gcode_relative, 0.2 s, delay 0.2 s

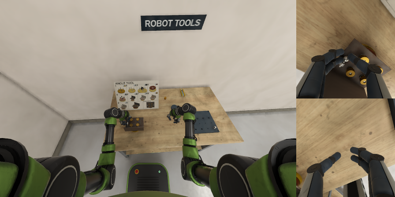R 502 -218 77, 0 0 -100, -40 -92 0, 23, tips 0 -20 146, 12 20 147, -12 20 147. L 489 193 71, 1 0 -100, 59 -81 1, 9, tips 0 14 145, 12 -12 147, -12 -13 146. Base. Head 0 52. Camera 109 0 887, 62 0 -79, 0 -100 0

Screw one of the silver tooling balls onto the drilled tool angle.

T1 G91 G1 X0.0 Y0.0 Z0.0 A0.0 B0.0 C0.0 S22.6
T2 G91 G1 X-0.6 Y-0.5 Z-0.3 A0.0 B0.0 C0.0 S8.1
